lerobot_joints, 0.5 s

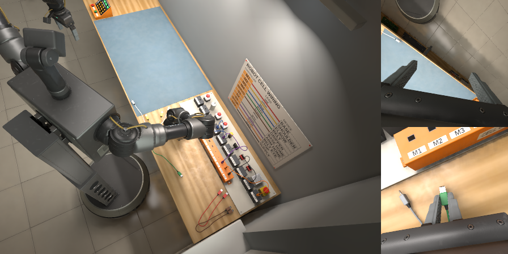R joints 70 33 -122 104 -61 -51 21, 448 -318 30, 35 -27 -90, -61 -79 0, 15. L joints -15 128 20 129 -67 28 146, 368 436 442, 0 0 -100, 0 100 0, 110. Torso joints 855. Base. Camera -103 -585 1360, 42 18 -89, 59 -80 11
{"right_j1.pos": 69.8, "right_j2.pos": 33.0, "right_j3.pos": -121.9, "right_j4.pos": 104.4, "right_j5.pos": -61.1, "right_j6.pos": -51.0, "right_j7.pos": 20.9, "right_grip.pos": 14, "left_j1.pos": -14.9, "left_j2.pos": 127.6, "left_j3.pos": 20.3, "left_j4.pos": 128.6, "left_j5.pos": -66.6, "left_j6.pos": 28.4, "left_j7.pos": 146.4, "left_grip.pos": 100, "t1.pos": 855.4, "forward.pos": 0.0, "left.pos": 0.0, "turn_left.pos": 0.0}

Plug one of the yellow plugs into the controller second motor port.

{"right_j1.pos": 76.1, "right_j2.pos": 33.8, "right_j3.pos": -123.6, "right_j4.pos": 112.8, "right_j5.pos": -50.5, "right_j6.pos": -50.1, "right_j7.pos": -8.7, "right_grip.pos": 0, "left_j1.pos": -14.8, "left_j2.pos": 127.7, "left_j3.pos": 20.4, "left_j4.pos": 128.5, "left_j5.pos": -66.7, "left_j6.pos": 28.6, "left_j7.pos": 146.4, "left_grip.pos": 100, "t1.pos": 854.3, "forward.pos": 0.1, "left.pos": -0.1, "turn_left.pos": 0.0}
